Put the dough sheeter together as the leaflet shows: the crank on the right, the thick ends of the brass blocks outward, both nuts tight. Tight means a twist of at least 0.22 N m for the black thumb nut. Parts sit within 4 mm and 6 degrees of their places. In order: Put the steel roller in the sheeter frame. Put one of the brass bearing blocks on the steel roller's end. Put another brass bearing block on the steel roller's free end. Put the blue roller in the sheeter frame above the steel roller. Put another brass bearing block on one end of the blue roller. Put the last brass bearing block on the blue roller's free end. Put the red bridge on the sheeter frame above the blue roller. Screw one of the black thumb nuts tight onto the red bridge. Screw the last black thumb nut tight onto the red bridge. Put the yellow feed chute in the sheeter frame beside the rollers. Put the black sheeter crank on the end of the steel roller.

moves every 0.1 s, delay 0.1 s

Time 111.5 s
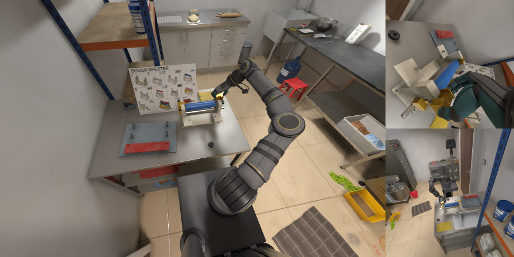C555 R537626400503595532401508487034t509514604i518560605m504561605e576586315 E489555

hold
hold
hold
R500506499
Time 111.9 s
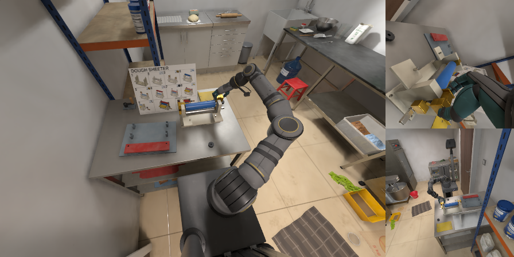C555 R538628400493595530401497487034t509514604i518560605m504561605e577590315 E489555

R500513499
R500516499
R500513499
R500507499
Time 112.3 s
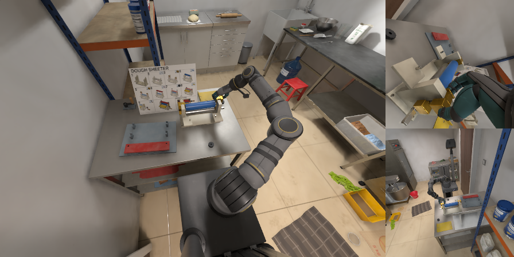C555 R538632400493595530401497487034t509514604i518560605m504561605e578591315 E489555

R501503499500500500500
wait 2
Rt503519496i500489497m500493498
Rt501500500i500499500m500499500
Rt500499500i500501500m500501500
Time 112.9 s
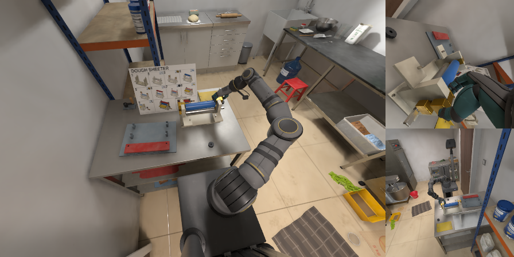C555 R538633400493595531401497487035t508514604i518561605m504562605e578592315 E489555

Rt500499500i500501500m500501500
Rt501499500i500502500m500502500
R500501500t501498500i500502500m500502500
Rt502493500i500509500m500508499
Rt503495500i500510500
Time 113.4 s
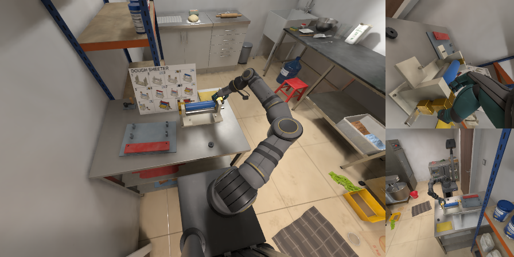C555 R538633400493595530401497487040t508511604i517563605m504565606e578592315 E489555

Rt503498501i500511500m500504500
Rt503501501i500508500
hold
Rt501501500i500502500
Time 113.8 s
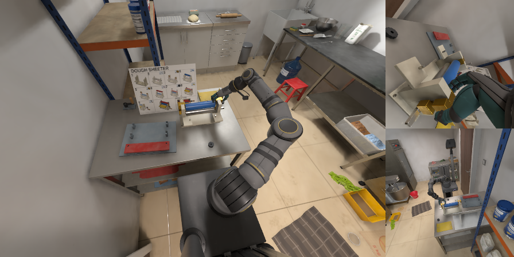C555 R538634400493595530401497487053t511507604i518574605m504571605e578592315 E489555

R500495501i501500500
R500486501i500499500
R494473499498501499500i500496500e494490502
R483460497495503497500i500495500
